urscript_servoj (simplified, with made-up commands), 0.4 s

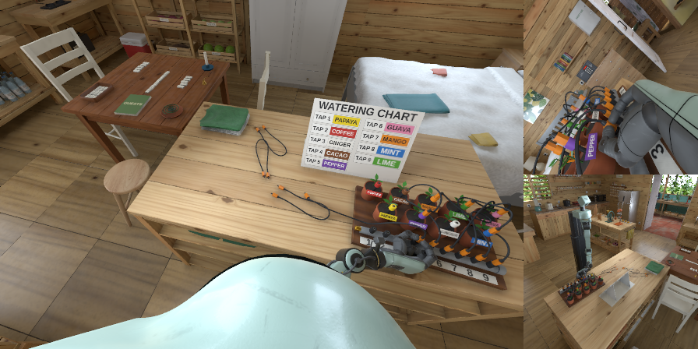R joints 37 -6 100 -73 -34 165, 478 -429 892, 85 -53 -6, -53 -84 -9, 0, tips 26 42 129, 25 68 131, 8 55 76, -13 52 67. Torso joints 602. Base. Camera 100 20 1575, 59 15 -79, 25 -97 0
servoj([0.6433, -0.1052, 1.7513, -1.2720, -0.5872, 2.8873])
rq_move(255)
set_thumb([0.026, 0.042, 0.129])
set_index([0.025, 0.068, 0.131])
set_middle([0.008, 0.055, 0.076])
set_ring([-0.013, 0.052, 0.067])
set_torso([0.602])
set_base([0.000, 0.000, 0.0000])

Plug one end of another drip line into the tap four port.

servoj([0.6417, -0.1043, 1.7217, -1.2984, -0.5853, 2.9219])
set_thumb([0.025, 0.066, 0.115])
set_index([0.029, 0.045, 0.116])
set_middle([0.008, 0.055, 0.075])
set_ring([-0.013, 0.051, 0.067])
